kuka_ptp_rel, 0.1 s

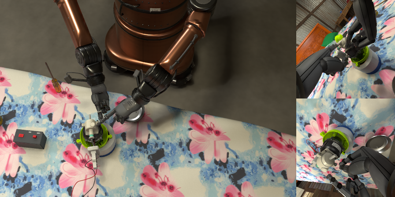R joints 15 86 40 58 89 -15 35, 739 -7 173, 91 41 -8, -15 14 -98, 0, tips 11 36 104, 17 41 105, 5 38 54, -8 35 48. L joints 22 94 67 42 -70 32 -34, 726 59 160, 19 -14 -97, -73 64 -24, 7, tips 19 -59 89, 22 -123 78, 4 -34 54, -8 -32 50. Torso joints 8. Camera 1172 264 1273, -44 -11 -89, -25 97 1

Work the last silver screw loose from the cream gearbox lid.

R: PTP_REL {A1 1.29, A2 -1.06, A3 -0.10, A4 2.22, A5 -0.24, A6 0.69, A7 -0.45}
L: PTP_REL {A1 2.05, A2 -0.40, A3 0.36, A4 2.59, A5 0.92, A6 -1.64, A7 2.86}
L: GRIP(6.3)
